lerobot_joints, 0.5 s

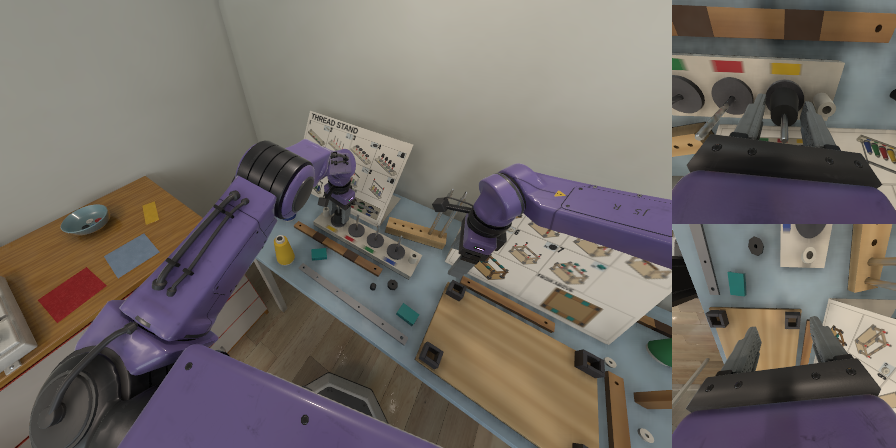R joints 128 38 52 107 91 86 -55, 481 -160 982, 0 0 -100, 100 -9 0, 69. L joints 114 -12 -8 59 33 -65 -8, 634 185 857, 0 0 -100, 43 90 0, 50. Torso joints 730. Base. Camera 123 25 1441, 61 21 -76, 32 -95 0
{"right_j1.pos": 128.4, "right_j2.pos": 38.0, "right_j3.pos": 52.4, "right_j4.pos": 106.6, "right_j5.pos": 91.2, "right_j6.pos": 85.5, "right_j7.pos": -55.3, "right_grip.pos": 74, "left_j1.pos": 113.5, "left_j2.pos": -12.2, "left_j3.pos": -8.3, "left_j4.pos": 58.9, "left_j5.pos": 33.2, "left_j6.pos": -65.2, "left_j7.pos": -8.5, "left_grip.pos": 53, "t1.pos": 729.7, "forward.pos": 0.0, "left.pos": 0.0, "turn_left.pos": 0.0}

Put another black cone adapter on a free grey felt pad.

{"right_j1.pos": 128.4, "right_j2.pos": 38.1, "right_j3.pos": 52.4, "right_j4.pos": 106.7, "right_j5.pos": 91.2, "right_j6.pos": 85.5, "right_j7.pos": -55.4, "right_grip.pos": 74, "left_j1.pos": 124.3, "left_j2.pos": -13.8, "left_j3.pos": -7.5, "left_j4.pos": 64.8, "left_j5.pos": 35.1, "left_j6.pos": -69.0, "left_j7.pos": -0.9, "left_grip.pos": 58, "t1.pos": 729.7, "forward.pos": 0.0, "left.pos": 0.0, "turn_left.pos": 0.0}
